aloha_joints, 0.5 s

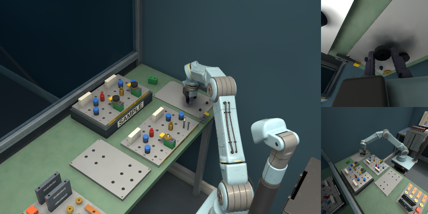R joints 46 45 6 74 -26 72 -115, 513 -417 907, -1 -1 -100, 83 -56 0, 33. Torso joints 450. Base. Camera -135 823 2070, 42 -63 -66, -81 -58 4
[0.803, 0.784, 0.113, 1.293, -0.454, 1.258, -2.002, 0.46, 0.450, 0.000, 0.000, 0.000]

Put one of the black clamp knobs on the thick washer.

[0.750, 0.482, 0.210, 1.701, -0.436, 1.140, -2.047, 0.33, 0.450, 0.000, 0.000, 0.000]
